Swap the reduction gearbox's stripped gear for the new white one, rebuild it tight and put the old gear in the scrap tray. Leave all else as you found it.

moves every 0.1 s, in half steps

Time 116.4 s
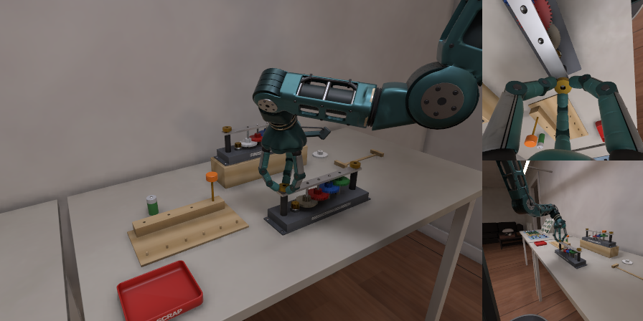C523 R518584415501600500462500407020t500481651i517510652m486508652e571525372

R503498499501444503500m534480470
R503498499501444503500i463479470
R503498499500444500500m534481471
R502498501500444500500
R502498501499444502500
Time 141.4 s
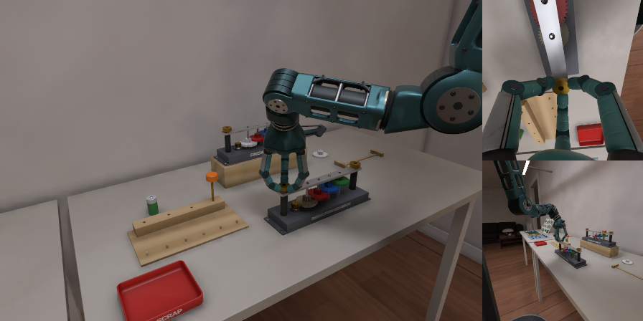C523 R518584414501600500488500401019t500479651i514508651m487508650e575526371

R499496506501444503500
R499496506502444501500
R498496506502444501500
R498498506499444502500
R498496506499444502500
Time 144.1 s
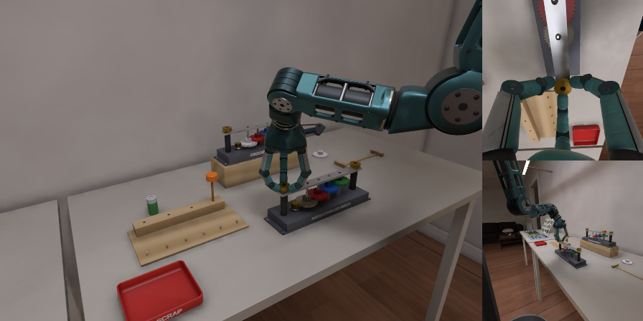C523 R518584415500600500490500400024t500478650i518510651m483510650e577526370

R500498500501590498500i496498499m503498499
R497500501499590497500
R497500501498592499500
R499498502500572500500t500502500
R500498500499536497500i496497498
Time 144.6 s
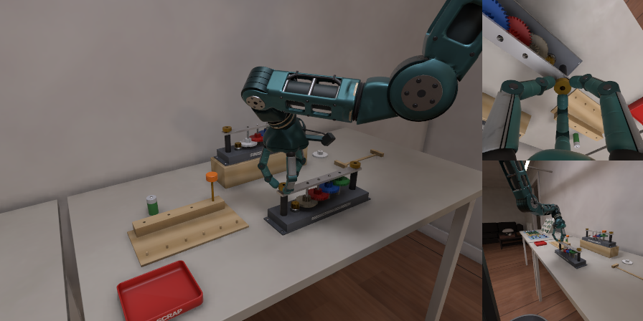C523 R518584415500600501421500439024t500478651i518510652m484509650e565522376

R500500500i495497498
Rt500502499
Rt500508497i487493494m511494495
Rt500519491i475485484m523486485
Rt500527484i466480473m533481474
Rt500526485
R497498501499488502500i467481474
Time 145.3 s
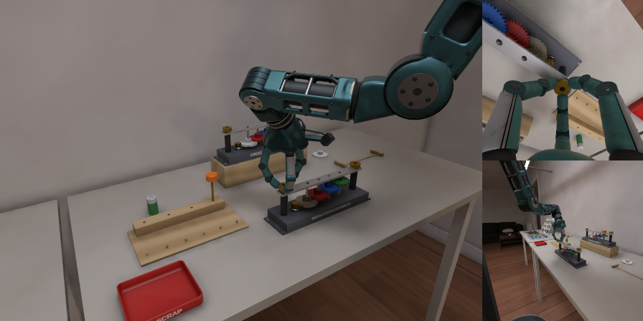C523 R518584415501600500420501440020t500481650i516509651m485509650e564522377

R497498501499464502500
R497498501502448501500
R497498501502444501500
R497498501500444500500
R497498501500444500500
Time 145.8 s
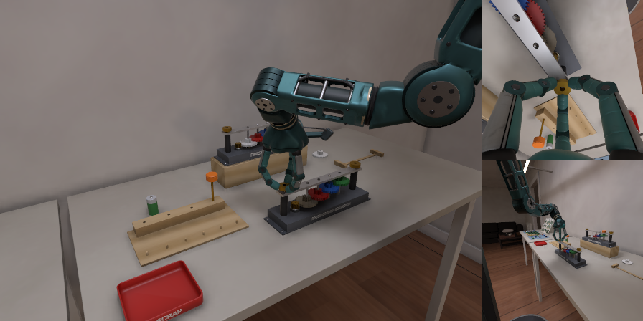C523 R519584415501600500452500412020t500481650i516509651m485509650e570524373

R497498501499442502500
R498498499501442503500
R498498499501444503500
R497498501500444500500
R497498501500444500500
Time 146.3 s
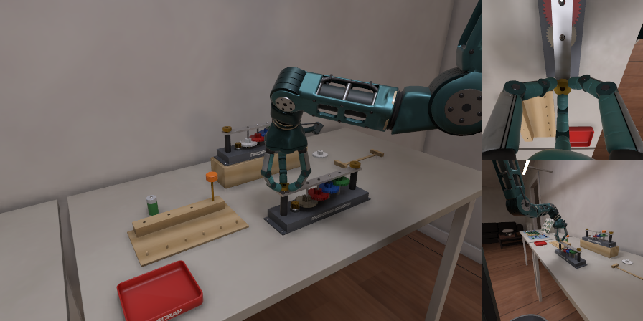C523 R519584415501600500504500400020t500482650i516509651m484509650e578526370

R498498499499444502500
R498498499499444502500
R498498499500444500500t500524486i467482474
R498498499502444501500i467482474m533481474
R498498499499444502500i467483474
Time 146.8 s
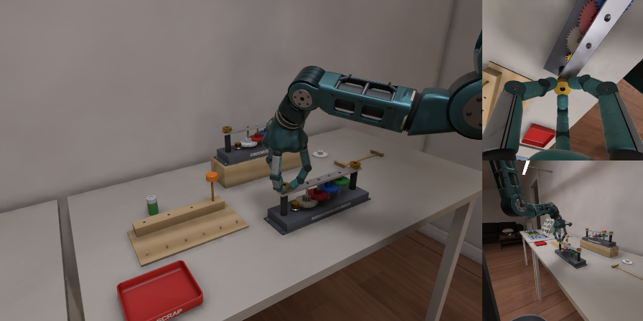C523 R519584415501600500554500416020t500482650i516509651m484509650e585527367

R497498501499458502500i467483474
R497498501500480500500i467483474
Ri467483474
Ri467483474
Ri466483474
Rt500512494i481491489m519489489
Rt500499500i499500500m501500500
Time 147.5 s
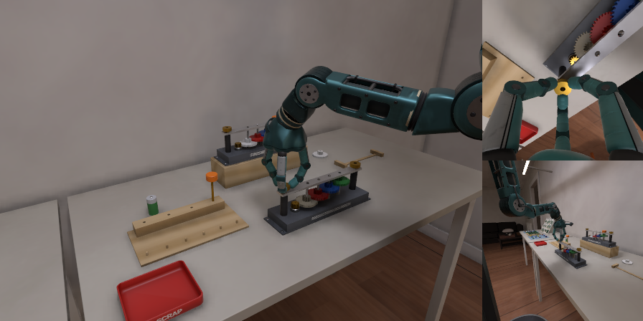C523 R519584415501600500569500428020t500482650i516509651m484509650e586528367

Ri501500500m499500500
R498500499t500499500i501500500
Rt500499499i500500499m500500499
R500502500500500500500t500499500
R501502498500520500500
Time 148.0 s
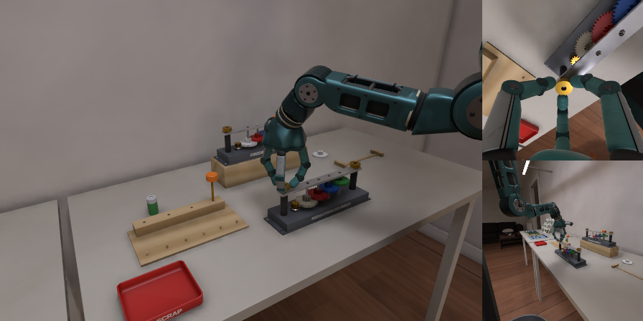C523 R518583415500600500569500428026t500479650i519511652m482510650e586528367

R503502499498556499500t500501500i498499499
R501502498498582499500
R498500499500590500500i498499499
R497500501503592499500
R500500500501590498500
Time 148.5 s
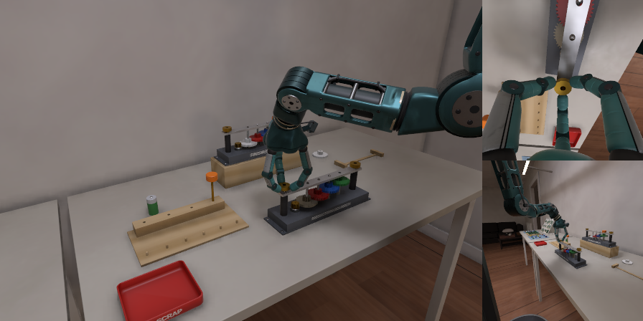C523 R518584415500600500507500400025t500479650i519511651m482510650e579527369

R500500500500590500500
R498500499500590500500
R500500500498592499500t500502500
R500500500498590499500i498499500
R500500500499570497500
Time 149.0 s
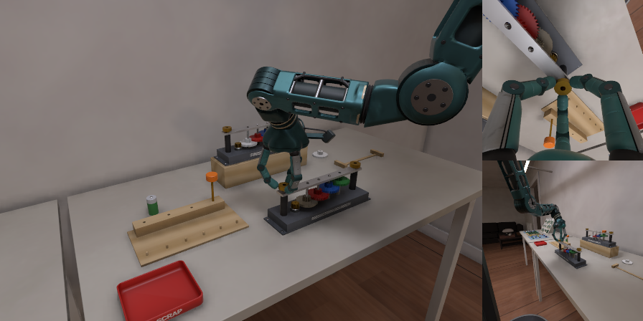C523 R518584415499600500430500429025t500479651i519511651m482510650e566523375

R498498499499534497500t500502499
R498498499
hold
Rt500497502i501501501m500500502
Rt500496502i502501501
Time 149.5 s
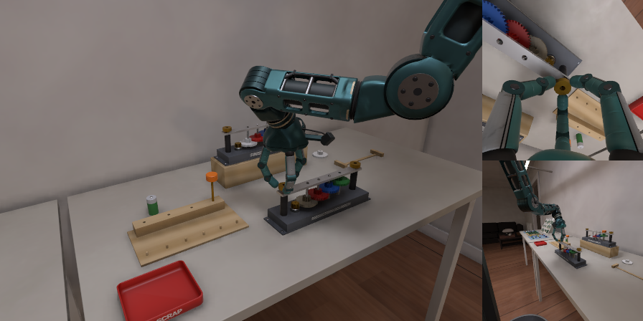C523 R518583415501600500420500440027t500478652i519511652m482510651e564522377

R500500500500488500500m501499502
R500500500500466500500m503498500
R501502498500448500500m504498500
R501500498500444500500m504498500
R503500499500444500500t500501500i499500500m501500500
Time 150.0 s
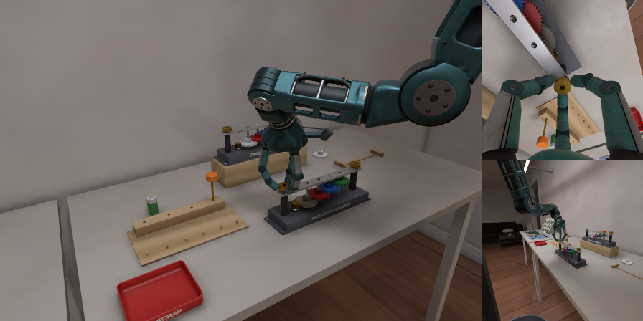C523 R518583415501600500448500415028t500476652i520512652m484509653e568524374

R502500501500444500500t500512495i485491493m515492492
R502500501500444500500t500524488i471484481m528484479
R503500499499444502500t500528483i465480472m536479469
R503498499499444502500m535480470
R504498502502444501500t500525485m534480471
